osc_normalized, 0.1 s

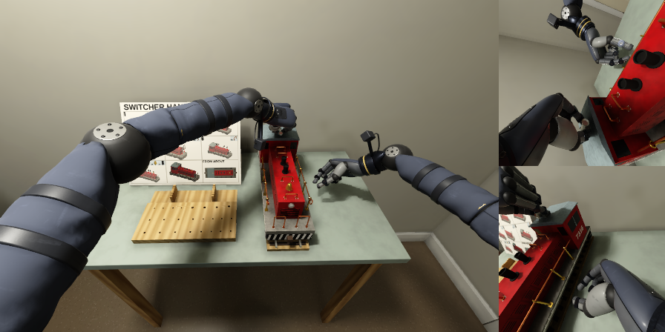R 615 -239 887, -30 75 -59, 95 15 -29, 4, tips 15 32 125, 16 60 125, 6 43 74, -10 40 66, -21 39 59. L 748 -120 1003, 64 -2 -76, -5 100 -7, 1, tips 15 -35 124, 16 -57 126, 7 -45 63, -10 -43 56, -22 -42 51. Base. Camera 135 -2 1376, 76 -2 -65, -2 -100 0

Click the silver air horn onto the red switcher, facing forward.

[0.000, 0.000, 0.000, 0.000, 0.000, 0.000, 0.91, 0.000, 0.000, 0.000, 0.000, 0.000, 0.000, 0.000, 0.000, 0.000, 0.000, 0.000, 0.000, 0.000, 0.000, 0.000, 0.002, 0.000, 0.005, 0.000, 0.000, 0.000, 1.00, -0.001, 0.010, 0.001, -0.001, -0.007, 0.003, 0.000, 0.000, 0.000, 0.000, 0.000, 0.000, 0.000, 0.000, 0.000, 0.000, 0.000, 0.000]
